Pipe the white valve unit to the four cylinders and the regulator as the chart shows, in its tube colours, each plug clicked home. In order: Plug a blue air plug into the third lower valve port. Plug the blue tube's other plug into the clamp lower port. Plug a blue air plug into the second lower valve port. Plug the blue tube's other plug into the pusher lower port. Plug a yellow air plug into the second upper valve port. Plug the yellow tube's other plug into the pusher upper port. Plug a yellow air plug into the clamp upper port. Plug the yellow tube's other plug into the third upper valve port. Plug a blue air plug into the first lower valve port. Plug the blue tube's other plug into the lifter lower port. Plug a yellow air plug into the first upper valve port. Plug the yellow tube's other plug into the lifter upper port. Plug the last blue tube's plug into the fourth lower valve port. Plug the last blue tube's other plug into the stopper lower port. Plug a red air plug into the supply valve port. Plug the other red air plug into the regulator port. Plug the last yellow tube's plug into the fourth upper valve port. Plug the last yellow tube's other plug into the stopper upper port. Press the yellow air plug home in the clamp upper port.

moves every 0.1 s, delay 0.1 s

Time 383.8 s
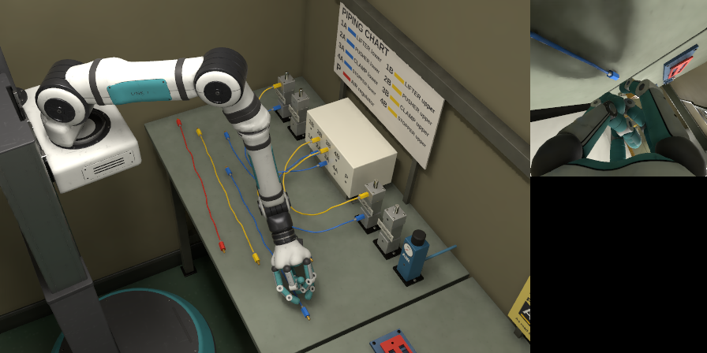C547 R523838458529570434528428436024t500532590i515495647m497489624r508486607l485495647e476696502

hold
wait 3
R499499501
hold
R499499501
hold
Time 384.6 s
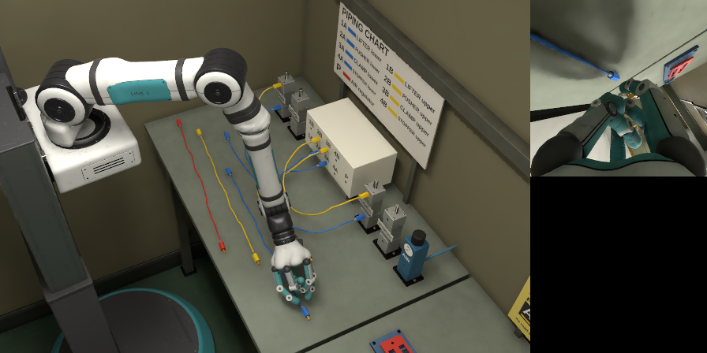C547 R523838458529570434528428436024t500532590i515495647m497489624r508486607l485495647e476696502

hold
hold
R501502494
R503506489
R503512489
R502516492
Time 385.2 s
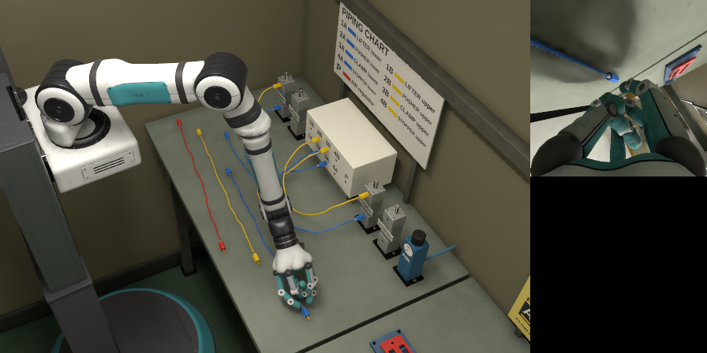C547 R524840455529570434528428436024t500532590i515495647m497489624r508486607l485495647e476698501

R501514495
R500511498
hold
R499501501
hold
